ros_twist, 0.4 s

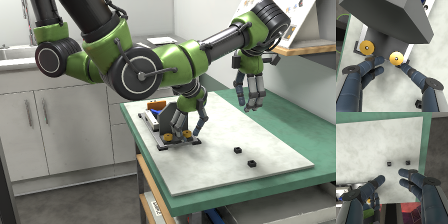R 589 -57 164, 0 0 -100, 2 -100 0, 27, tips 0 -23 145, 12 21 146, -12 22 146. L 459 45 50, -5 17 -98, 97 26 0, 33, tips 0 27 146, 12 -23 147, -12 -23 147. Base. Camera 149 -814 487, 26 89 -37, 96 -29 -3

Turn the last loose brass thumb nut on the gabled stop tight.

right_twist: {linear: {x: -0.001, y: -0.002, z: 0.000}, angular: {x: 0.00, y: 0.00, z: 0.00}}
right_gripper: {position: 0.027}
right_thumb: {thumb_x: 0.000, thumb_y: 0.000, thumb_z: 0.000}
right_index: {index_x: 0.000, index_y: 0.000, index_z: 0.000}
right_middle: {middle_x: 0.000, middle_y: 0.000, middle_z: 0.000}
left_twist: {linear: {x: 0.023, y: 0.068, z: -0.001}, angular: {x: 0.00, y: 0.00, z: 0.00}}
left_gripper: {position: 0.032}
left_thumb: {thumb_x: 0.000, thumb_y: 0.000, thumb_z: 0.000}
left_index: {index_x: 0.000, index_y: 0.000, index_z: 0.000}
left_middle: {middle_x: 0.000, middle_y: -0.003, middle_z: -0.001}
cmd_vel: {linear: {x: 0.000, y: 0.000}, angular: {z: 0.000}}
